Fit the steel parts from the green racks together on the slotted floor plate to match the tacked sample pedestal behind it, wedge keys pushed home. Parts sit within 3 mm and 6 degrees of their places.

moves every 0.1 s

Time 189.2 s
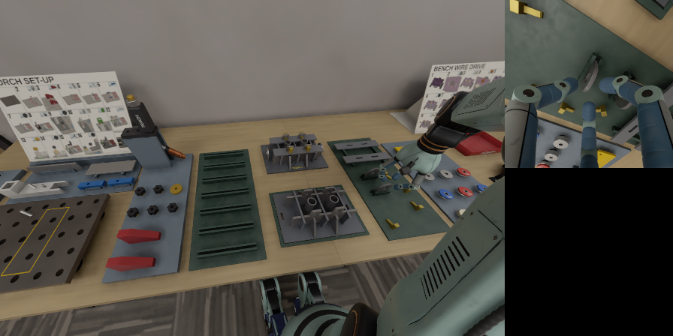C550 R617613332500600500487500599030t500477647i520512646m480512647e567514271

hold
R500506501
R499512502t500504500i496498501m503498500
R499514501t500507497i493496497m509495496
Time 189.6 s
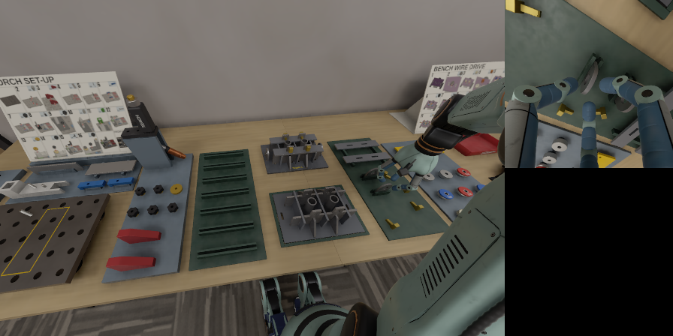C550 R617615332500600499487501599029t500477647i520512646m481512647e568514272

R500512500t500504500i497498500m503498500
R500507500t500508497i491494495m510494495
R500503500t500498501i502501501m498501501
Rt500498501i502501501m497501501
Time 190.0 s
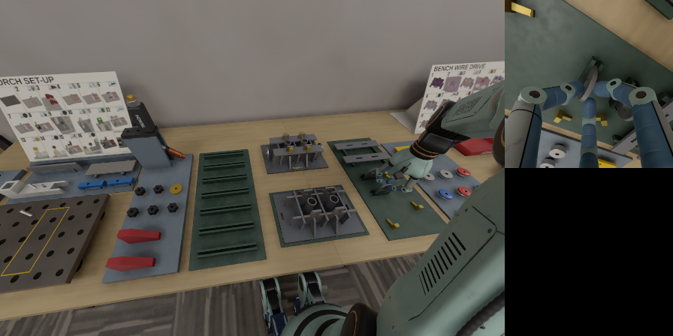C550 R617619332500600499487501599013t500485645i512507644m489507644e569515274

Rt500501502i500500503m499500503
Rt500503501i498499502
Rt500505500m503498500
Rt500505500i495497500m505497500
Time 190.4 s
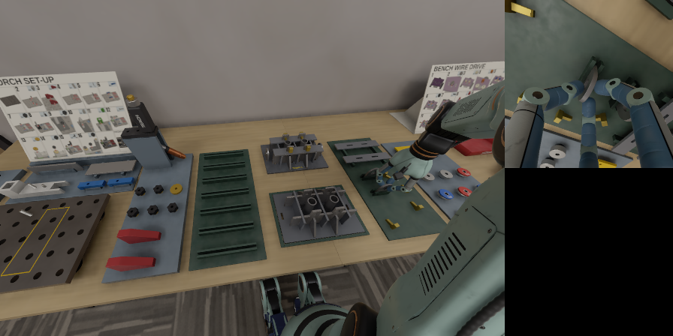C550 R617619332500600500487500599014t500485647i514508647m487507647e569515273

Rt500505500i495497500m505497500
Rt500501500i495497500
Ri499499499m506496499
R500500500m506496499
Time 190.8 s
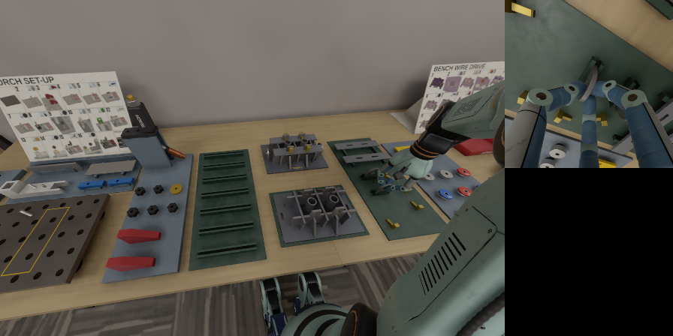C550 R617619332500600500487500599008t500486647i510506648m491506648e569515273

Rt500503498i497498498m503498498
Rt500514493i484490490m514491489
Rt500524486i472483479m526484477
Rt500530480i467480470m531480469
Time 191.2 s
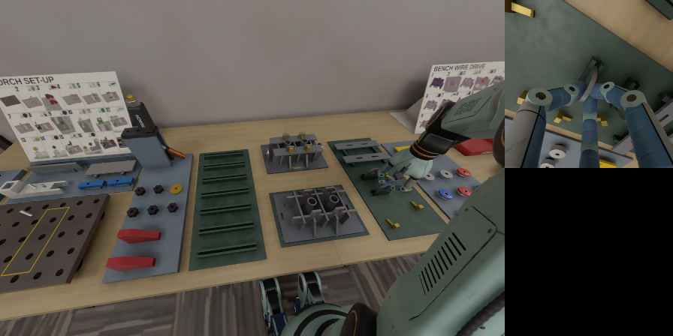C550 R617619332500600500487500599002t500488647i506504645m495505645e569515273

hold
hold
R500498500m530481471
R500488501
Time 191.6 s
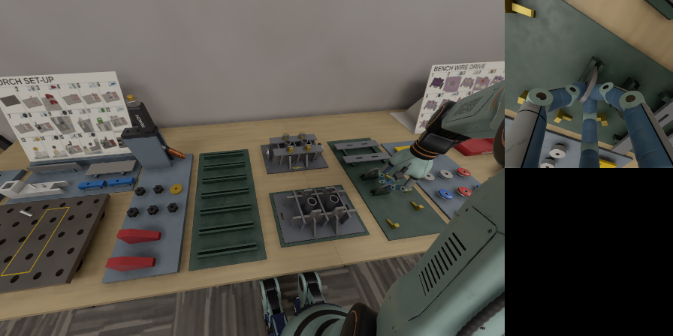C550 R617618332500600499487501599000t500489646i505504645m495504645e568515273

R498477502501499500500
R489469499500495500500
R479466495500490500500t500528481
R470470492500485500500
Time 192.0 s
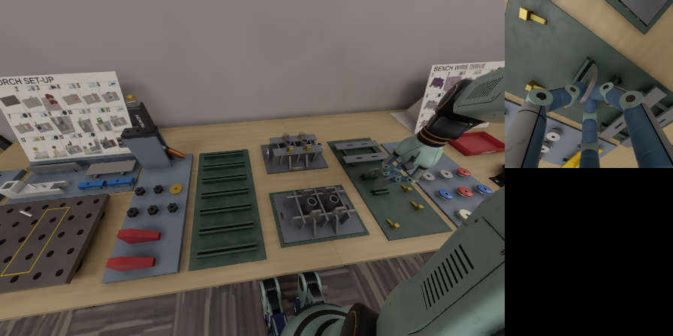C550 R610605331500600500476500597000t500489646i505504645m495504645e563512267

R465476490500482500500
R464482490499482500500
R463485491499482500500
R462486491500482501500
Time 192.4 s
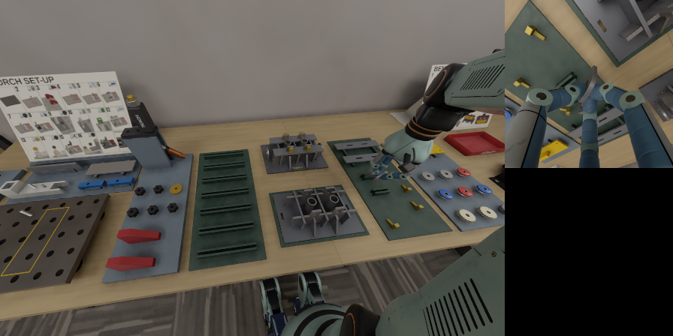C550 R594597327501600500451500587000t500489646i505504645m495504645e554507256

R463488490500482501500
R463490490499481501500
R463492491499481500500
R464494491500482500500
